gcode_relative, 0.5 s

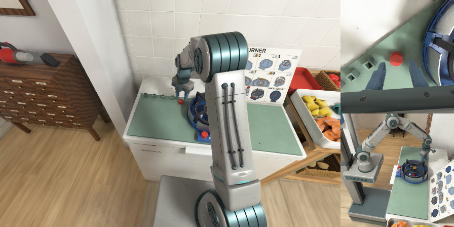R 594 172 64, 0 0 -100, -50 -87 0, 43. Base. Camera -1 160 661, 62 8 -78, 13 -99 0

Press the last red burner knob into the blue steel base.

G91 G1 X1.1 Y0.9 Z-13.0
